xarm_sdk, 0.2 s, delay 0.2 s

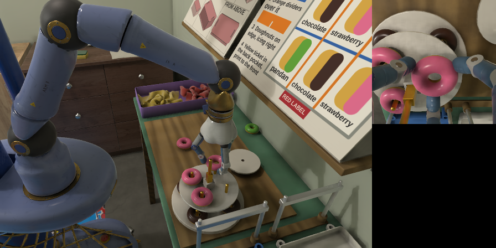R 545 29 123, 0 0 -100, 99 -13 0, 49, tips 0 -32 146, 28 16 146, -29 16 146. Base. Camera 515 -483 619, -8 80 -59, 99 10 0
arm.set_servo_cartesian([545.2, 28.6, 123.4, 179.7, 0.1, 82.5])
arm.set_gripper_position(292)
arm.move_thumb(0.0, -32.1, 145.7)
arm.move_index(27.6, 16.4, 145.8)
arm.move_middle(-29.0, 15.7, 145.7)
base.move(0.0, 0.0, 0.0)

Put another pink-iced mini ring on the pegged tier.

arm.set_servo_cartesian([546.0, 28.9, 97.3, 179.3, 0.1, 82.4])
arm.set_gripper_position(203)
arm.move_thumb(0.0, -22.2, 142.7)
arm.move_index(12.4, 9.6, 140.8)
arm.move_middle(-13.0, 7.7, 140.1)
